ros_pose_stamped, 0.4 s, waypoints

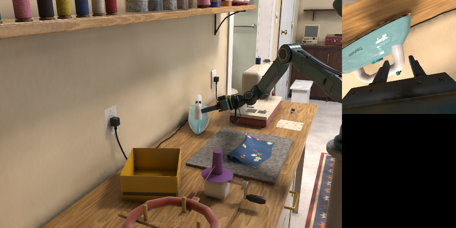R 639 -253 109, 92 23 -32, -17 96 22, 52. Camera 65 1157 608, 45 -83 -32, -88 -47 -3
pose: {position: {x: 0.6394, y: -0.2528, z: 0.1086}, orientation: {x: -0.006, y: 0.811, z: 0.137, w: 0.568}}
gripper: {position: 0.0525}

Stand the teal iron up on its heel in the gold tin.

pose: {position: {x: 0.6788, y: -0.2435, z: 0.0950}, orientation: {x: -0.072, y: 0.796, z: 0.190, w: 0.571}}
